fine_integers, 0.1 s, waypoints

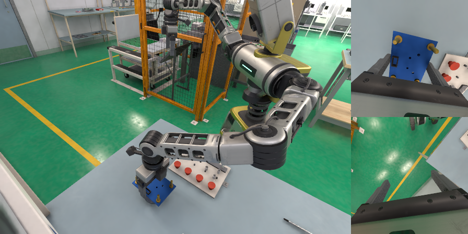R 377 -317 359, 0 0 -100, 0 100 0, 110. L 535 261 65, 0 0 -100, -77 -63 0, 93. Base. Camera 565 616 647, -20 -76 -61, -98 21 6
37698,-31730,35914,15,31414,-4,11000,53493,26075,6483,28374,-13455,75,9337,0,0,0

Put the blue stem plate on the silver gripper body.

37677,-31766,35875,16,31413,-1,11000,53484,26115,5771,28376,-13460,72,8338,32,-16,-6
